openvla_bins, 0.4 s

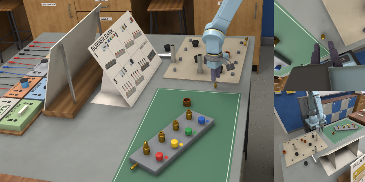R 323 -57 1571, 11 85 52, 70 -43 57, 22. Base. Camera 860, -11 -85 -52

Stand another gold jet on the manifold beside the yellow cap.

129 135 133 128 128 128 77 128 128 128
